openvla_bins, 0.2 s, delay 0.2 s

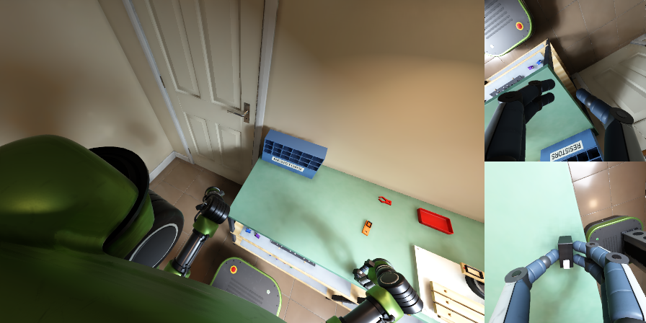R 501 471 677, 1 61 79, -65 60 -47, 19, tips 0 -17 146, 12 20 146, -12 18 147. L -108 193 778, 7 39 92, -47 -80 37, 32, tips 0 26 145, 12 -24 146, -12 -24 146. Base. Camera 1655, 0 -61 -79

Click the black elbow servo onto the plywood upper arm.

128 128 128 128 128 128 3 128 133 126 128 127 127 128 124 127 128 128 128 128 128 128 65 128 128 128 128 128 128 128 128 128 128 128 128
